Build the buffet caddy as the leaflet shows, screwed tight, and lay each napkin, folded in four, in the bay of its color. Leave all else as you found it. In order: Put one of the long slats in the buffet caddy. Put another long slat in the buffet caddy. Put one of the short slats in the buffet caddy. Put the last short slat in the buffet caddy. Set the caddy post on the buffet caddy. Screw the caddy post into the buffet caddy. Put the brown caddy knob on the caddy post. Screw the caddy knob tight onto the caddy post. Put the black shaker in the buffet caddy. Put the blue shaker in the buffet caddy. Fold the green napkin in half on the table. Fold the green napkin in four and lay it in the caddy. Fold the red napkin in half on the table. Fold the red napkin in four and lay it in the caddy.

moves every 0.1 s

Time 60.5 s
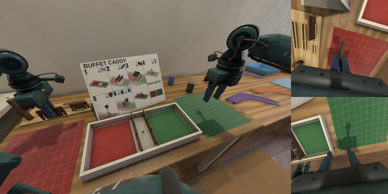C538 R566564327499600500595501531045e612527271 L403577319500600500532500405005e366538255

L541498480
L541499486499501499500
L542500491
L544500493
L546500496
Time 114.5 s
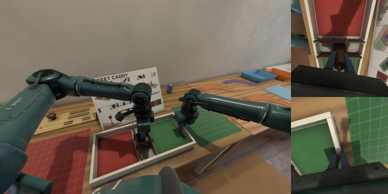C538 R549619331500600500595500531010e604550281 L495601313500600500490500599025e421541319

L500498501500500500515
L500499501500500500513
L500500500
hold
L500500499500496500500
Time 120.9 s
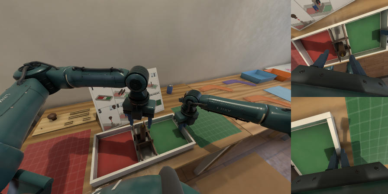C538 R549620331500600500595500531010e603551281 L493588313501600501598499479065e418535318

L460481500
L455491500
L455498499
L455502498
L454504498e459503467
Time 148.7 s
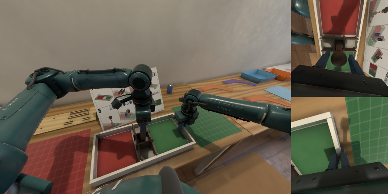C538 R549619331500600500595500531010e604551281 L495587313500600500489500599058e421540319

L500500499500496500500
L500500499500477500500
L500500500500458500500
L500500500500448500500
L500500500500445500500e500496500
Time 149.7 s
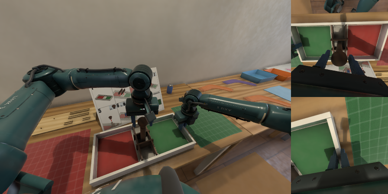C538 R549618331500600500595500531010e604549281 L495586313500600500401500483058e421537319

L500499500500445500500
L500499500500445500500
L500501500500445500500
L500500500500445500500
L500500500500446500500e500495500
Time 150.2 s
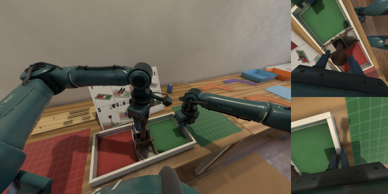C538 R549618331500600500595500531010e604550280 L495585313500600500462500408058e421536318

L500500500500446499500e499494499
L500500500500445499500e499495500
L500500500499445500500e500497500
L501500500499445500500e500496500
L500501500500445500500
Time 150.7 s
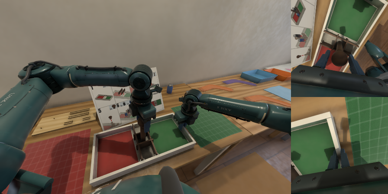C538 R549619331500600500595500531010e604551281 L495586313500600500558500418058e420535318

L500499501500445500500
L500500500500445499500
L500500500500445499500
L500500500500446500500e500494499
L500500500500446500500e500492499
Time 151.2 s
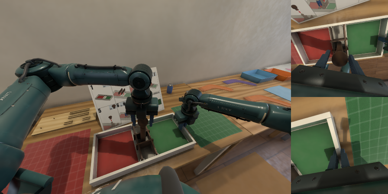C538 R549619331500600500595500531010e604550281 L495586313500600501600500505058e420533318

L500500500500445500500
L500500500499445500500
L500500500500445499500
L500500500500449499500
L500500500500468500500
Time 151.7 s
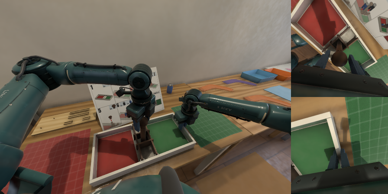C538 R549619331500600500595500531010e604550281 L495586313500600501554499584058e420531318

L500500500500488500500
L500500500500498500500
L500500500500500500460
L500500500500500500460
L500500500500500500460
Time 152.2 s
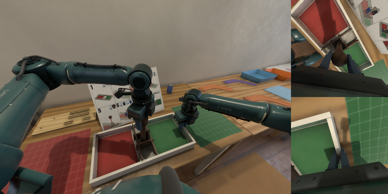C538 R549619331500600500595500531010e604550281 L495586313500600501550499587043e420531318

L500500500500500500460
L500500500500500500490
L500501500500500500490
L500501500500500500490
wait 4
L500501500500510500500e500498500
L500501500500520500500e500499500
L500501500500524500500e500501500
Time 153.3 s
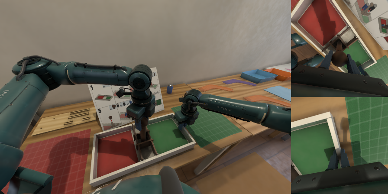C538 R549619331500600500595500531010e604551281 L495587313500600501558499582042e420531318

L500501500500522500500e500502500
L500501500500514500500
hold
hold
L500501500500511500500
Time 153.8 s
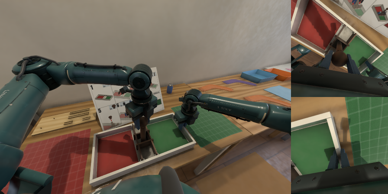C538 R549619331500600500595500531010e604550281 L495586313500600501577499564042e420531318

L500501500500520500500
L500501500500515500500
L500501500500506500500
hold
hold
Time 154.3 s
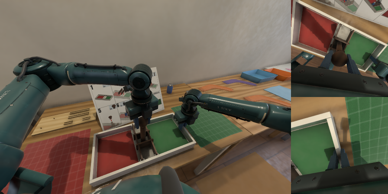C538 R549619331500600500595500531010e604550281 L495586313501600501588499548042e420532318

L500501500500519500500
L500501500500538500500
L499501500500545501500
L499501500500546501500e500500500
L499501500500547500500
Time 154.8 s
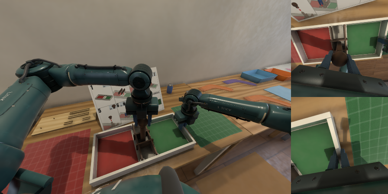C538 R549619331500600500595500531010e604550281 L496586313501600500600499490042e420533318

L499501500501547500500
L499501500501546501500
L499501500500546501500
L499501500500546501500e501501501
L499501500501543501500
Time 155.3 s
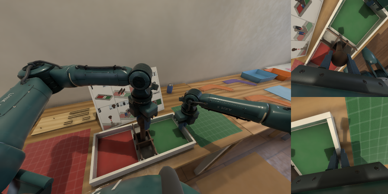C538 R549619331500600500595500531010e603550281 L496586313501600500565499424042e420535318

L498501500501528501500
hold
hold
hold
L498501500501519501500
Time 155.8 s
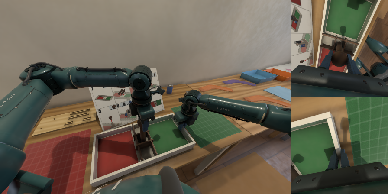C538 R549620331500600500595500531010e603551281 L496587313501600500536499407042e420536318

L498501500501538501500
L498501501501546501500
L498501501501546500500
L498501501501546500500e499500499
L498501501501546500500e500499500
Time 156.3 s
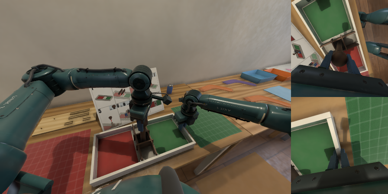C538 R549619331500600500595500531010e603550281 L496586313501600499460499408042e420537319

L499501501501546500500
L499501502502546500500
L499501502502546500500
L499500502501543500500
L499500502501527500500
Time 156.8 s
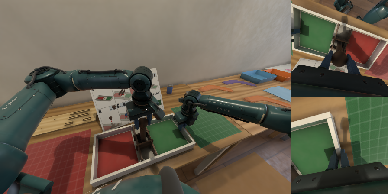C538 R549621331500600500595500531010e603551281 L496588313500600499406500467042e421540319

L499500502501510500500
hold
hold
L499500502501519499500
L499500502501538500500
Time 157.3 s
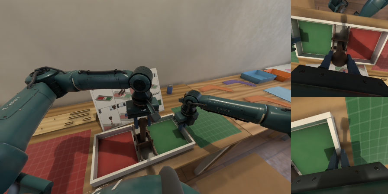C538 R549620331500600500595500531010e603551281 L495588313500600500401500486042e421540319

L499501502500545500500
L500500502500546500500
L500500501500546500500
L500500501500546499500e498499499
L500500501500546499500
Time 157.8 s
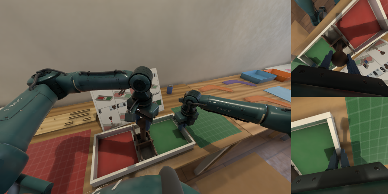C538 R549621331500600500595500531010e603551281 L495588313500600500424500565042e421541319

L500501501500546500500
L500501501500546500500
L500500501500543500500
L500500501500528500500
hold
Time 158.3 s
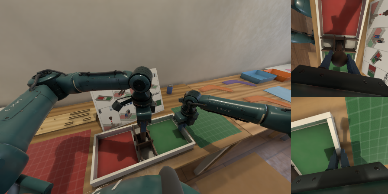C538 R549621331500600500595500531010e603551281 L495588313500600500488500599042e421542319

hold
hold
hold
L500500500500500500516
hold
hold
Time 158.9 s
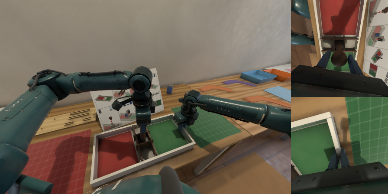C538 R549621331500600500595500531010e603551281 L495588313500600500490500599053e421542319

hold
L500500500500496500500
L500500500500477500500
L500500500500457499500e499496500
L500500500500447499500e499495500
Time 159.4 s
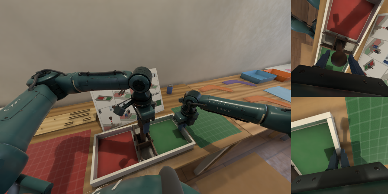C538 R549621331500600500595500531010e603551281 L495588313500600500450500586058e421542319

L500500500500445500500e500496500
L500500500500445500500
L501500500500445500500
L500500500500446500500
Re500501500 L500500500500446500500e500497500
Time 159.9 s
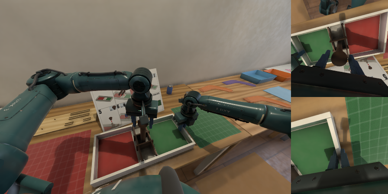C538 R549621331500600500595500531010e603551281 L495589313500600500400500504058e421541319

L500499500500445500500e499496500
L500499500500445500500e500496500
L500500500500445500500e500498500
L500500500500445500500e499498500
L500500500500445499500e499499500
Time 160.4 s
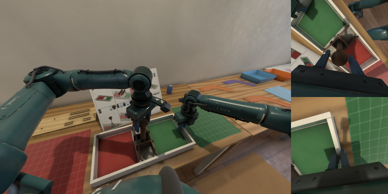C538 R549621331500600500595500531010e603552280 L495588313500600500444500417058e421539319

L500500500500445499500e499497499
L500501500499445500500
L500500500499445500500
L501498500500445500500
L500500499500446500500
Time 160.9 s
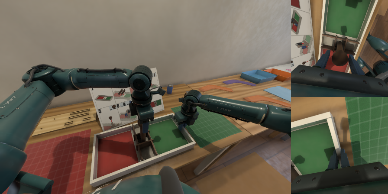C538 R549620331500600500595500531010e604551281 L496587313500600500540500408058e421538319

L500501500500446500500e499496500
L500500500500445499500e499494499
L500500500500445499500
L500500500499445500500
L500499500499445500500
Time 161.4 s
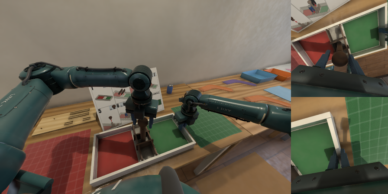C538 R549620331500600500595500531010e604551280 L495587313501600500597500475058e420536318

L500500499500445500500
L500500500500445500500
L500500500500446500500e500494500
L500500500500445500500e499493500
L500500500500449500500e499496500
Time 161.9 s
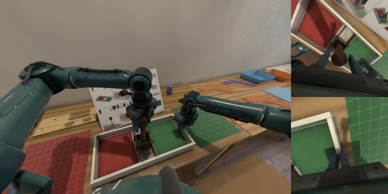C538 R549622331500600500595500531010e603552281 L495589313500600501566500575058e420536318

L500501500500468500500e499498499
L500500500500488500500e499499499
hold
L500499501500500500460
L500501500500500500460
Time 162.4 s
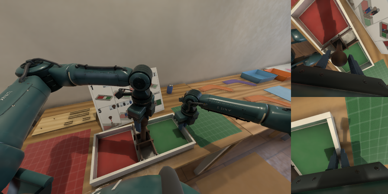C538 R549619331500600500595500531010e604551281 L495587313500600500550500587051e420533318

L500501500500500500460
L500500500500500500460
L500500500500500500490
L500500500500500500490
L500500500500500500490
L500501500
L500502500
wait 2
L500502500500518500500
L500502500500537500500
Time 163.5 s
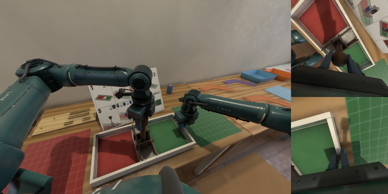C538 R549619331500600500595500531010e604551281 L495587313500600500558500582042e420534318

L500502500500545500500
L500502500500545500500
L500502500500545500500
L500502500500545500500e500501500
L500502500500545500500
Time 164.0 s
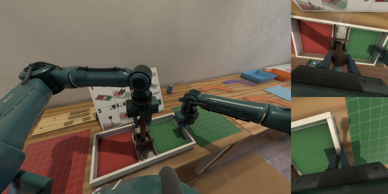C538 R549619331500600500595500531010e604551281 L495587313501600500597499522042e420535318

L500502500500545500500
L499502500500545500500
L499502500501545500500
L499502500501545500500
L499502500500542501500e500499500
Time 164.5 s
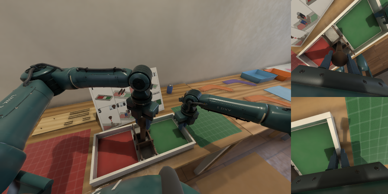C538 R549619331500600500595500531010e603551281 L496587313501600501578499438042e420537318

L499501500500527501500e500498500
hold
hold
hold
L498502500500519501500
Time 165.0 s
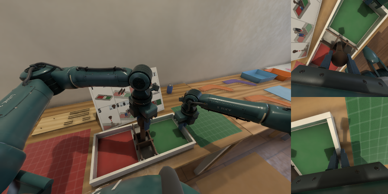C538 R549619331500600500595500531010e604551281 L496587313501600500561499421042e420536318

L498502500500537501500
L498502500500544501500
L498502500501545501500
L498501500501545501500e500500500
L498501501501545501500e500499500
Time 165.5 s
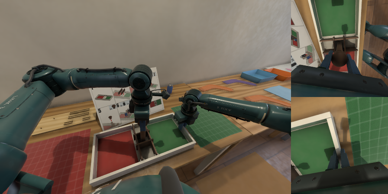C538 R549619331500600500595500531010e603551281 L496587313501600500491500400042e420538319

L498501501501545501500e499500500
L498501501501545500500e499503500
L498501501501545500500e499502499
L498501501501545500500e499501500
L499501502501545500500
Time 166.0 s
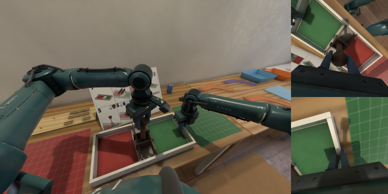C538 R549619331500600500595500531010e603551281 L496587313500600499421500438042e421539319

L499501502501542500500
L499501502501527500500
hold
hold
hold
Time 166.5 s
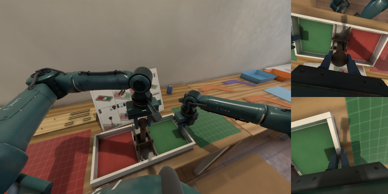C538 R549621331500600500595500531010e603551281 L496588313500600499403500474042e421541319

L499501502501519500500
L499501502501538500500
L499501502501546500500
L500501502501546500500
L500501502500547500500
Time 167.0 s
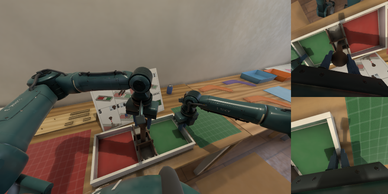C538 R549621331500600500595500531010e603551281 L495588313500600500403500525042e421542319

L500501502500547500500e499499500
L500501501500547500500
L500501501501546500500
L500501501501546500500
L500501501500544500500
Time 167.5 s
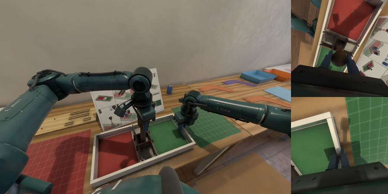C538 R549621331500600500595500531010e603551281 L495588313500600500462500593042e421542319

L500501501500528500500
L500501501500511500500
hold
hold
hold
L500500500500500500516
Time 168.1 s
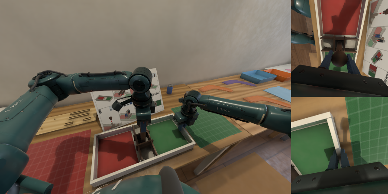C538 R549621331500600500595500531010e603551281 L495588313500600500487500599042e421543319

hold
hold
hold
L500499500500496500500
L500499500500477500500
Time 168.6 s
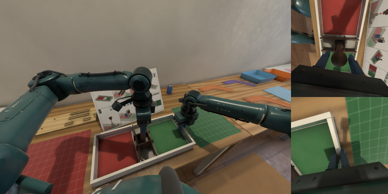C538 R549621331500600500595500531010e603551280 L495588313500600500485500599058e421543319

L501500501500457500500e500496501
L501501500500447500500e500495500
L500500500500445500500
L499499500500444500500
L500500500500444500500
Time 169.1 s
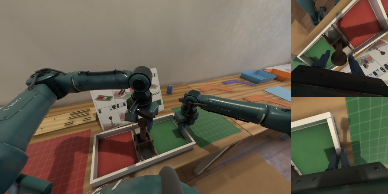C538 R549620331500600500595500531010e604551280 L495588313500600500413500548058e421541319

L500500500500444500500
L500500500500444500500
L500500500500445500500e500496500
L500500500500445500500e500495500
L500500500500444500500e500497500
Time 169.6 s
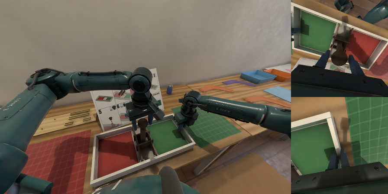C538 R549621331500600500595500531010e603552280 L495589313500600500413500451058e421541319

L500501499500444500500e500498500
L500500500500444500500e500498500
L500499500500444500500e500498500
L500500500500445500500e500498500
L500500500500445499500e499499500
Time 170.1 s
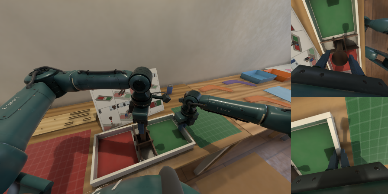C538 R549621331500600500595500531010e604551280 L495588313500600500487500401058e421539319

L500500500500444499500e499498499
L500500500499444500500e500497500
L500500500499444500500e500498500
L501499500500444499500e500497500
L500501499500445500500e499498500
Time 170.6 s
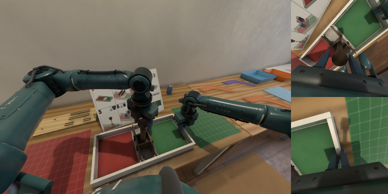C538 R549622331500600500595500531010e603552281 L495589313501600501584500446058e420539319

L500501500500445500500e500498500
L500500501500444500500e500498500
L500499500500444499500e499496499
L500500500500445499500
L500500500499445500500
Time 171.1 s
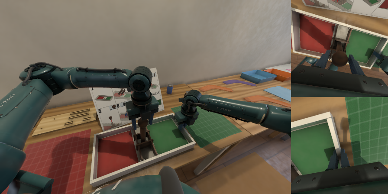C538 R549620331500600500595500531010e604551281 L495588313500600501590499543058e420536318

L500499500499444500500
L500500500500448500500
L500500500500467500500
L500500500500488500500
hold
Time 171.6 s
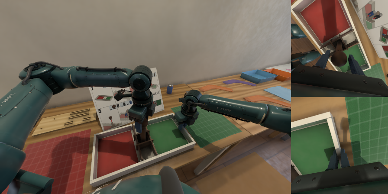C538 R549620331500600500595500531010e604551280 L495587313500600500540500591058e420536318

L500500500500500500460
L500500500500500500460
L500500500500500500460
L500500500500501500460
L500500500500500500490
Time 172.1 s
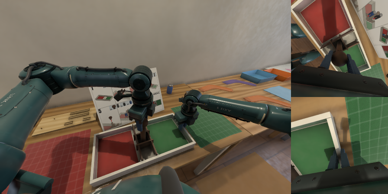C538 R549620331500600500595500531010e604551280 L495587313500600500541500591042e420536318

L500500500500500500490
L500500500500500500490
L500501500
L500502500
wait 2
L500502501500519500500
L500502501500538500500e500500500
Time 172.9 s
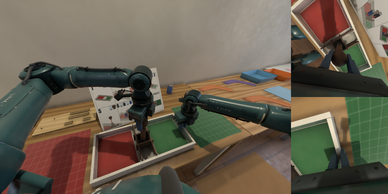C538 R549620331500600500595500531010e604551281 L495587313500600500550500587042e420536318

L500502500500546500500
L500502500500547500500
L500502500500547500500
L500502500500548500500
L500502500500548500500e500501500
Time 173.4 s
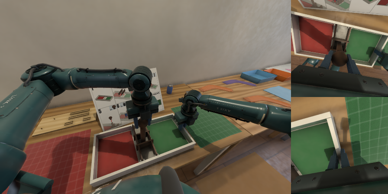C538 R549620331500600500595500531010e604551281 L495588313501600500598499520042e420537319

L500502500500547500500
L499502500501547500500
L499502500501547500500
L499502500500547501500
L499502500500547501500
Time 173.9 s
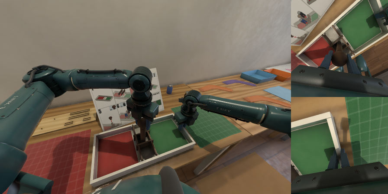C538 R549620331500600500595500531010e603551281 L496588313501600500579500439042e420539319

L499502500500547501500e500499500
L499501500500547501500
L498501500500547501500
L498501500501544500500
L498501500501529500500
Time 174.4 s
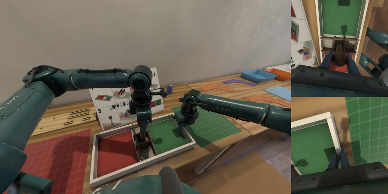C538 R549620331500600500595500531010e603551281 L496587313501600500507500400042e420539319

hold
hold
hold
L498501501501519501500
L498501501501537501500
